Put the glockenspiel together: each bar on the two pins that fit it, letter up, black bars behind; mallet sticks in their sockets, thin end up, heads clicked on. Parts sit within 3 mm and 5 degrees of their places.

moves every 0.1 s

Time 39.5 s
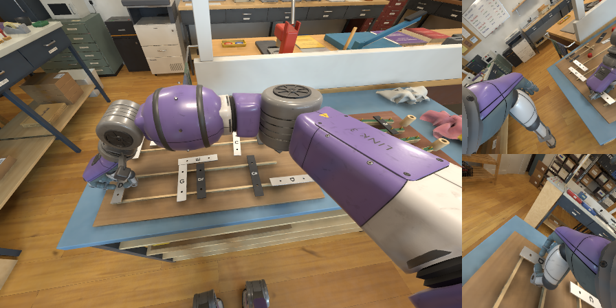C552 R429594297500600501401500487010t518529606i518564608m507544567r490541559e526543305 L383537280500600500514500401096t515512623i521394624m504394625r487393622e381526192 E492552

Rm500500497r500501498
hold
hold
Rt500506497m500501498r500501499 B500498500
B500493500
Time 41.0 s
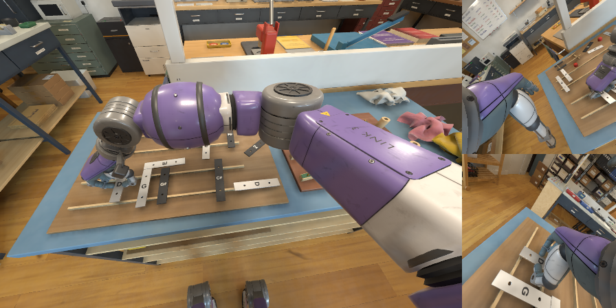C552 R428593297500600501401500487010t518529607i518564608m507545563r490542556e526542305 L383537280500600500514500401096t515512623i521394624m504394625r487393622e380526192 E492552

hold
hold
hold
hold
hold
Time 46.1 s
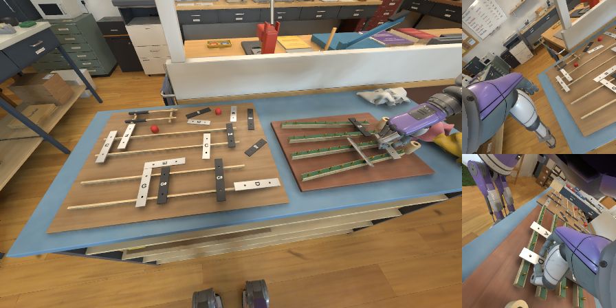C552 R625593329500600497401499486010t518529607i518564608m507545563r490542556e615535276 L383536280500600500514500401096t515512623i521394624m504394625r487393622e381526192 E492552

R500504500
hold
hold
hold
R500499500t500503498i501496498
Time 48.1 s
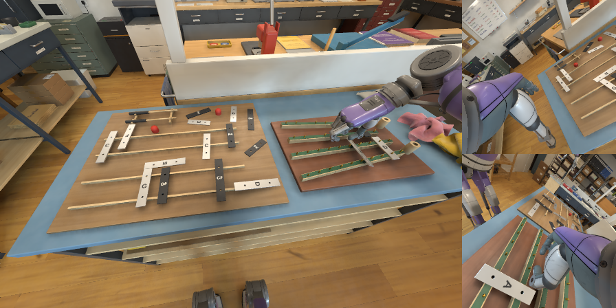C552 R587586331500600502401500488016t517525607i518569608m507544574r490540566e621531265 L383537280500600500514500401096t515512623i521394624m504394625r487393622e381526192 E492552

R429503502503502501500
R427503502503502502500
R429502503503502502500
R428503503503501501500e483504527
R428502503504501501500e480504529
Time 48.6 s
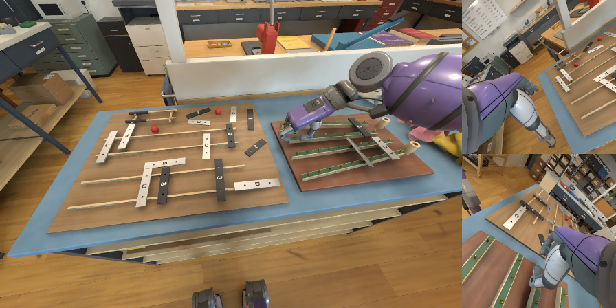C552 R546587333499600507400500491016t517525607i518569608m507544574r490540566e616534275 L383537280500600500514500401096t515512623i521394624m504394625r487393622e381526192 E492552

R427502503504502501500e475502533
R429503503503502501500
R429503503503502501500
R428502502504501501500
R429502503504501501500e456502534
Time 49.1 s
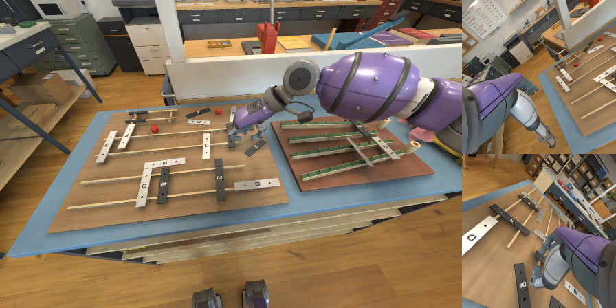C552 R510588334499599513400500494016t517525607i518569608m507544574r490540566e600536292 L383536280500600500514500401096t515512623i521394624m504394625r487393622e381526192 E492552

R430503503503502501500e452501532
R432504503503502501500e450501528
R444506502503501501500
R458508502503501501500
R479507502
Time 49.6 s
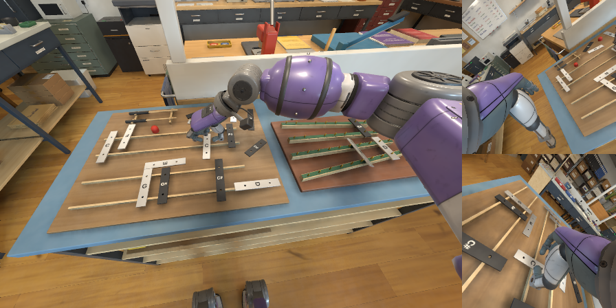C552 R482591335498599517400499496016t517525607i518569608m507544574r490540566e577538305 L383537280500600500514500401096t515512623i521394624m504394625r487393622e381526192 E492552

R492503501
hold
hold
R501487500
R501472500
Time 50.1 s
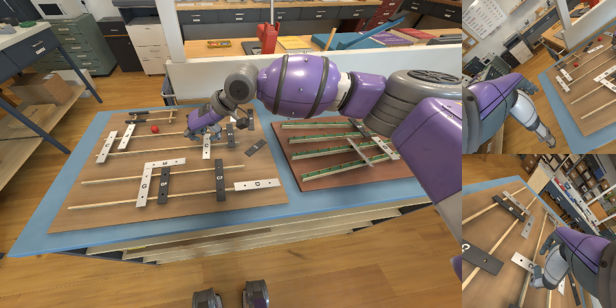C552 R481588336498598517400498497016t517525607i518569608m507544574r490540566e576538305 L383537280500600500514500401096t515512623i521394624m504394625r487393622e381526192 E492552

R500457501
R500452500e500474502
R500454500e498474502
R500463500e498480501
R499479500
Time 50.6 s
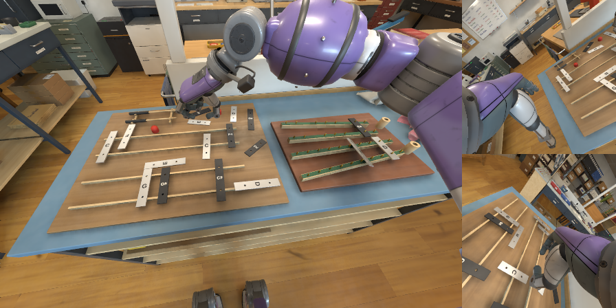C552 R481567336498598517400498497016t517525607i518569608m507544574r490540566e576527306 L383537280500600500514500401096t515512623i521394624m504394625r487393622e381526192 E492552

R499492500
R500500500
hold
R503501500
R516502499499499501500
R532505498498499503500
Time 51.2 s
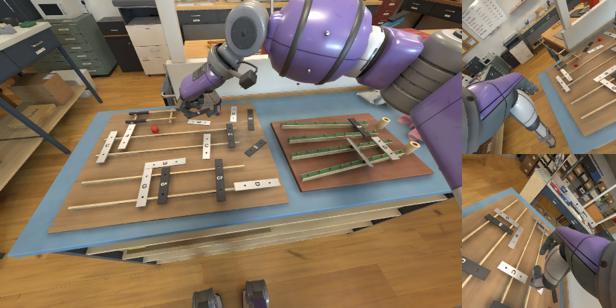C552 R483566335497599517400498496016t517525607i518569608m507544574r490540566e578526306 L383537280500600500514500401096t515512623i521394624m504394625r487393622e381526192 E492552

R550507496498499506500
R561509495497498507500e555514469
R566509495497498507500e553512464
R569509495496498507500e552510458
R569510494496498507500e546510456
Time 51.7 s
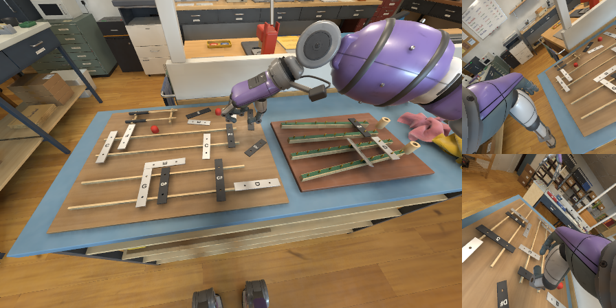C552 R513570333486598512401486494016t517525607i518569608m507544574r490540566e603533289 L383537280500600500514500401096t515512623i521394624m504394625r487393622e381526192 E492552

R569509495496498508500e538506457
R568510495496498508500
R568510495496497507500
R570511495496497507500
R569510495496498507500
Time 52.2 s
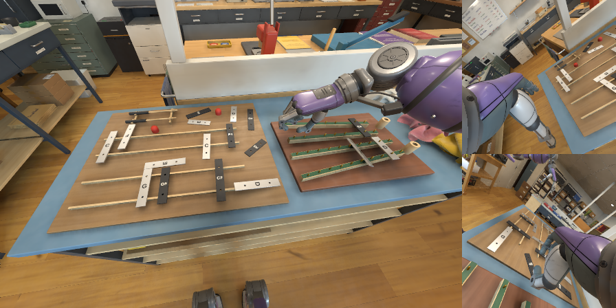C552 R547575329472596506404472491016t517525607i518569608m507544574r490540566e619535269 L383537280500600500514500401096t515512623i521394624m504394625r487393622e381526192 E492552

R569510495496498507500
R568510495496498507500
R568510496496497507500
R568511496495497507500e498503503
R566511496495498507500e495504511
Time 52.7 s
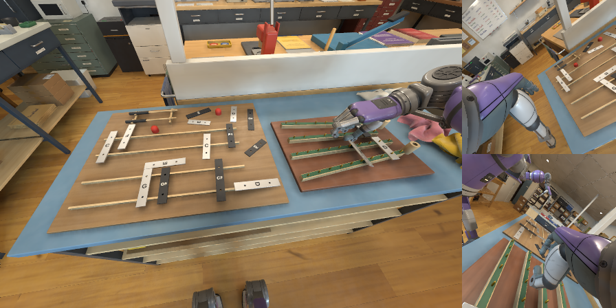C552 R581580326459591499409459489016t517525607i518569608m507544574r490540566e622535262 L383537280500600500514500401096t515512623i521394624m504394625r487393622e381526192 E492552

R563512496496498507500
R550514496497498505500
R535516497497498503500
R518512499
hold
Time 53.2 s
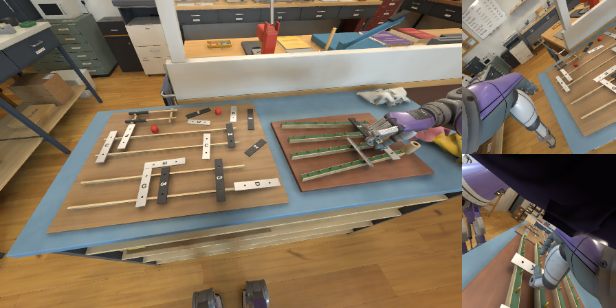C552 R604585324451587494414451490016t517525607i518569608m507544574r490540566e617540271 L383536280500600500514500401096t515512623i521394624m504394625r487393622e381526192 E492552

hold
hold
hold
hold
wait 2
R496507500
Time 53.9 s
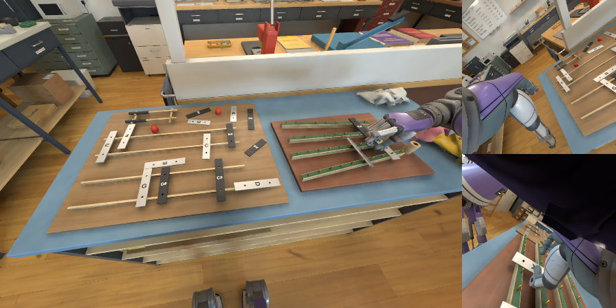C552 R604586324452587493413451489016t517525607i518569608m507544574r490540566e617540271 L383537280500600500514500401096t515512623i521394624m504394625r487393622e381526192 E492552

R493514500501500500500
R493516499
R495512499
R495509499
R496507500
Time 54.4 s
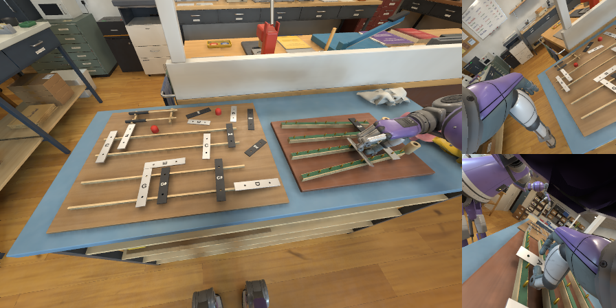C552 R601592324452587494413452489016t517525607i518569608m507544574r490540566e617542271 L383536280500600500514500401096t515512623i521394624m504394625r487393622e381526192 E492552

R498504500
hold
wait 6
Rt500505500i500494500
hold
Ri500494500
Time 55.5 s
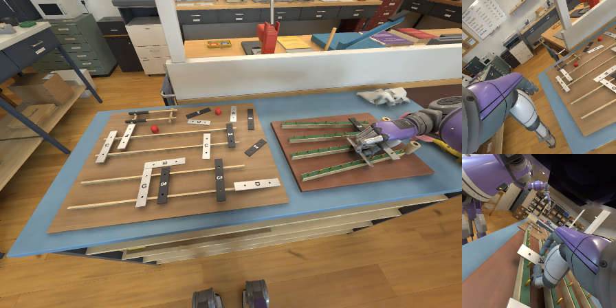C552 R600593324452587494413452489011t517528607i517564608m507544574r490540566e617542271 L383537280500600500514500401096t515512623i521394624m504394625r487393622e381526192 E492552

Rt500498499i500499499
Rt500501499i501497498m500500499r500500499
Rt500504498i501494497m500500497r500500497
Rt500506498i501494497
Rm500500497r500500497
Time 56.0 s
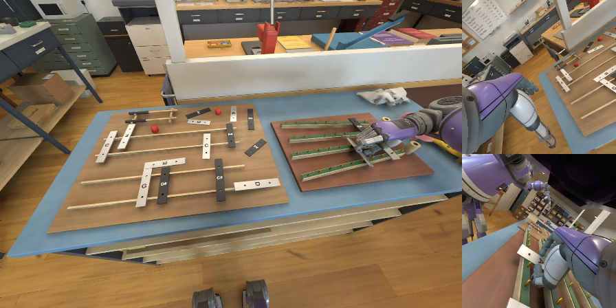C552 R600593324452587494413452489010t517529606i518563608m507544572r490540563e617542271 L383537280500600500514500401096t515512623i521394624m504394625r487393622e381526192 E492552

R500498500t500507497i501492497m500500497r500500497
R500493500m500500497
R500490500m500500497r500500497
R500489499
R500492499m500500497r500501497
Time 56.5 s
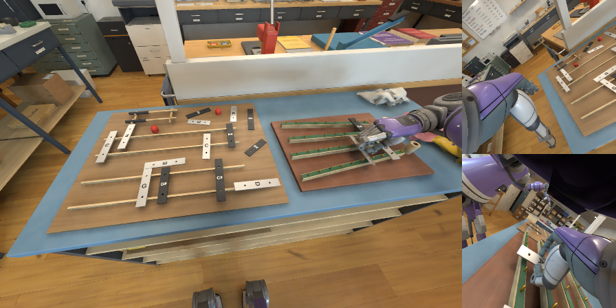C552 R600590324452588494413452489010t517529607i518564608m507544568r490540559e618541269 L383537280500600500514500401096t515512623i521394624m504394625r487393622e381526192 E492552

hold
Rm500500497r500501498
hold
Rm500501498r499501499
R499500500500500496500
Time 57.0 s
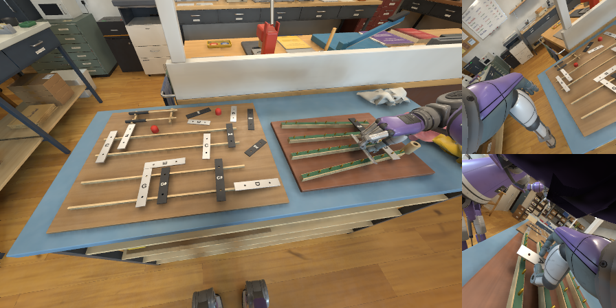C552 R600589324452587494413452489010t517529607i518564608m507544564r490542556e618541269 L383537280500600500514500401096t515512623i521394624m504394625r487393622e381526192 E492552

R497500500501499490500
R496500500503499485500
R496500500503500482500
R496500499503500482500
R496500499503500482500
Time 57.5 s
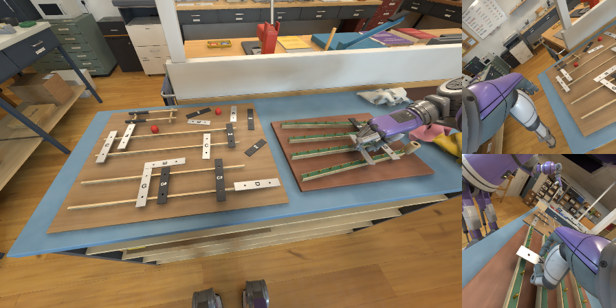C552 R599589324475597497404475487010t517529607i518563608m507545563r489542556e622535263 L383537280500600500514500401096t515512623i521394624m504394625r487393622e381526192 E492552

R495500499503500482500
R495500500503499482500
R497500500502499487500
R499501500501500493500
R500500500
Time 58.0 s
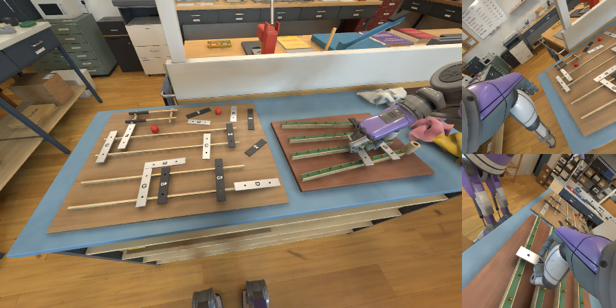C552 R598590324501600500401501486010t517529607i518564608m507545563r489542556e624532259 L383537280500600500514500401096t515512623i521394624m504394625r487393622e381526192 E492552

hold
hold
R500501500497500501500
R500502499495500502500
R500502500496500502500
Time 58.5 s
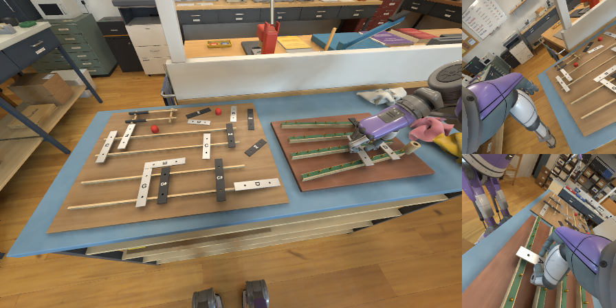C552 R598590324499600497401499486010t517529607i518564608m507545563r489542556e623533261 L383537280500600500514500401096t515512623i521394624m504394625r487393622e381526192 E492552

hold
hold
hold
hold
R500501501499500499500
R500503501
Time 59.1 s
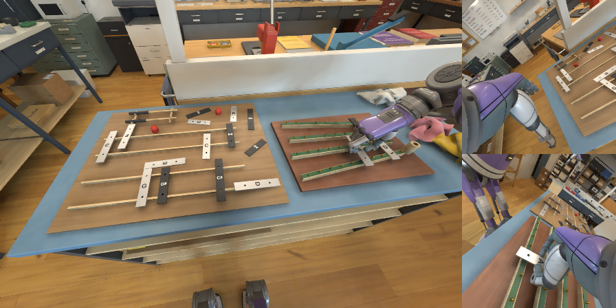C552 R598590324499600495401498486010t517529607i518564608m507545563r489542556e623534261 L383536280500600500514500401096t515512623i521394624m504394625r487393622e381526192 E492552

R499505500
R500507500
R500507500
R500506500
R500504500
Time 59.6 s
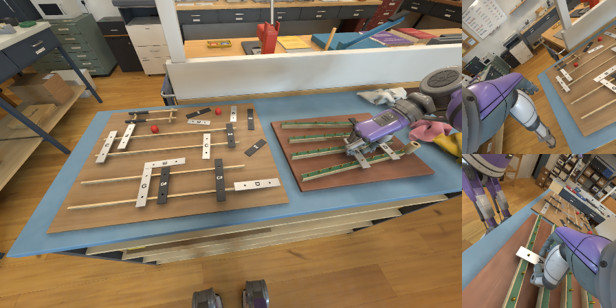C552 R598594324499600495401499486010t517529607i518564608m507545563r489542556e622534262 L383537280500600500514500401096t515512623i521394624m504394625r487393622e381526192 E492552

hold
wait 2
Rt500503498i501496498
R500499500t501500500i500499500
R500498500t500499500i500501500
R500497500t500498500i500502500
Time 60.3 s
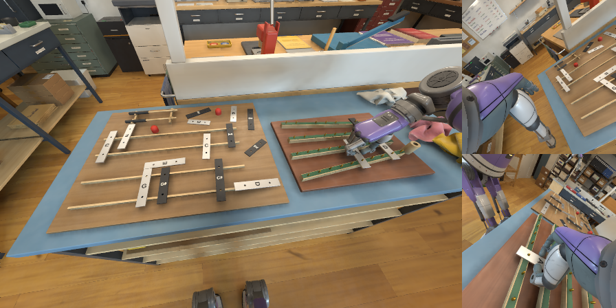C552 R598594324499600495401499486010t518529607i518564609m507545563r489542556e622534262 L383537280500600500514500401096t515512623i521394624m504394625r487393622e381526192 E492552

R500494500t499497500i500503500
R500491500t499497500i499505500m500499505r500499504
R500488500m500498507r501498506
R498486499i500502499m500499507r501498507
R488485498m500500506r500499505
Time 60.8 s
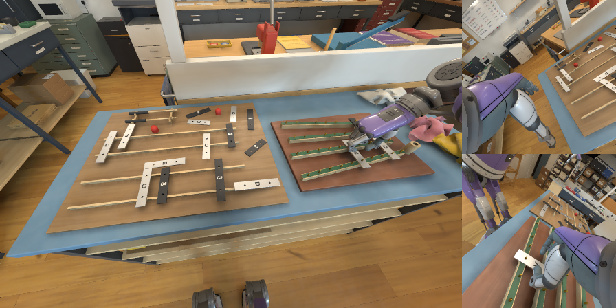C552 R598589324499600495401499486016t517525607i517569608m507543569r490541561e623533261 L383537280500600500514500401096t515512623i521394624m504394625r487393622e381526192 E492552

R475485496r500500504
R455490493501500500500
R441496490e501496498
R433500488m499500501e498499505
R429501488e496501510
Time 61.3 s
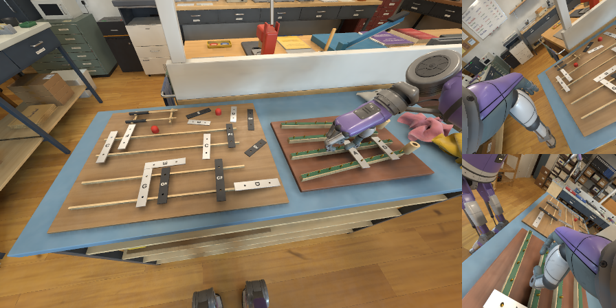C552 R575585320500600496401500486016t517525607i517569608m506543574r490540566e623532261 L383537280500600500514500401096t515512623i521394624m504394625r487393622e381526192 E492552

R428503487500500501500
R429502488
R429502488501500501500
R428502487
R428502487501499501500e475511536
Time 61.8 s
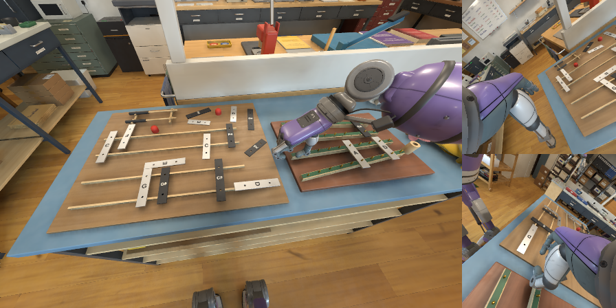C552 R539586314500600497401500486016t517525607i517569608m506543574r490540566e616536273 L383537280500600500514500401096t515512623i521394624m504394625r487393622e381526192 E492552

R429502488e471510538
R429502488501500501500e464509540
R429502488e459509540
R428502487501500501500e451508540
R429502488e446507537
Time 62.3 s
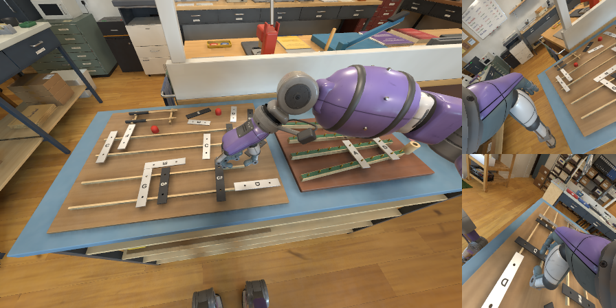C552 R503587308500600497401499485016t517525607i517569608m506543574r490540566e597541293 L383537280500600500514500401096t515512623i521394624m504394625r487393622e381526192 E492552

R428502488e440506534
R429502489501500501500e437505529
R430502489
R430502488
R429502488501500500500
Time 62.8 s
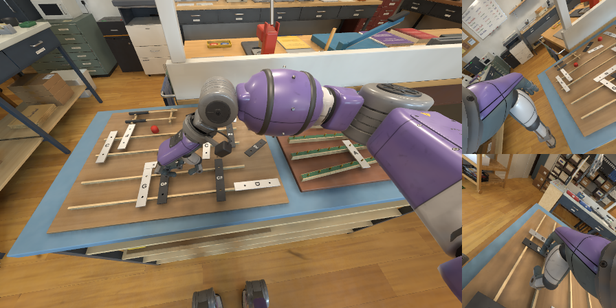C552 R467588302499600498401499485016t517525607i517569608m506543574r490540566e565544307 L383537280500600500514500401096t515512623i521394624m504394625r487393622e381526192 E492552

R432503489502500500500e433500505
R445505492e446500500
R459508494e461502497
R479507497
hold
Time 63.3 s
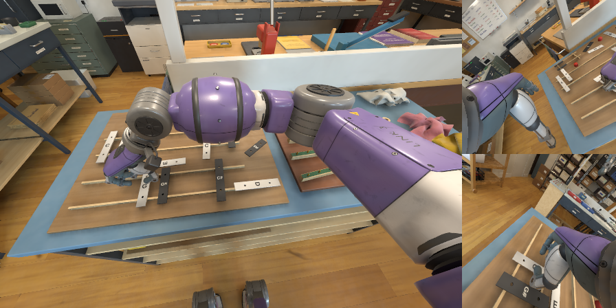C552 R442590297500600499401500485016t517525607i517569608m506543574r490540566e540544308 L383537280500600500514500401096t515512623i521394624m504394625r487393622e381526192 E492552

R499501501
hold
hold
R500509502
R500517503
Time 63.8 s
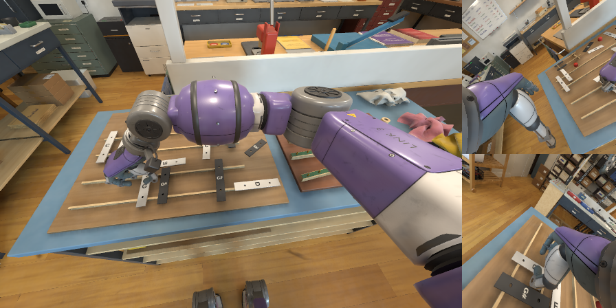C552 R442591298499600499401499485016t517525607i517569608m506543574r490540566e540545308 L383537280500600500514500401096t515512623i521394624m504394625r487393622e381526192 E492552

R500518502
R500513501501500500500
R500510500
R500510500
hold
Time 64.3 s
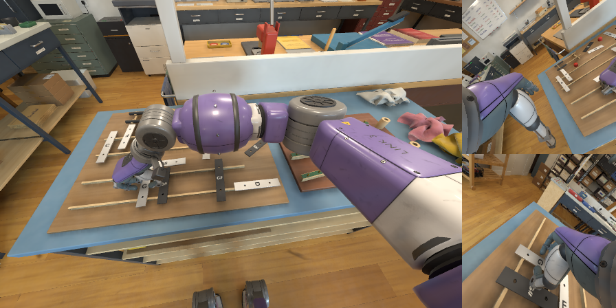C552 R442599299499600500401499485016t517525607i517569608m506543574r490540566e540549307 L383537280500600500514500401096t515512623i521394624m504394625r487393622e381526192 E492552

hold
hold
Rt501503500i500497500
Rt501505500i500495500
hold
Ri500495500
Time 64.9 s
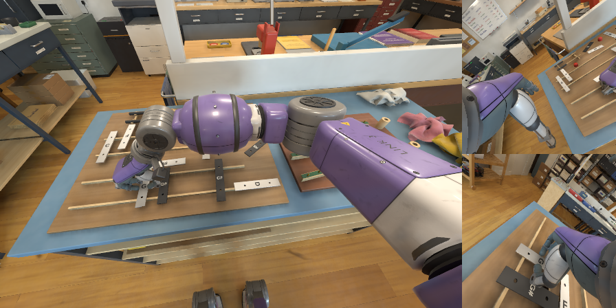C552 R442599298499600500401500485010t518529607i517565608m506543574r490540566e540549307 L383537280500600500514500401096t515512623i521394624m504394625r487393622e381526192 E492552

Ri501495500
Rt499498499i500499499
Rt500501498i501497498m500500499r500500499
R500501500t500503498m501500497r500500497
R500500500i500496499
R500496500t500503499m500500497r500500497
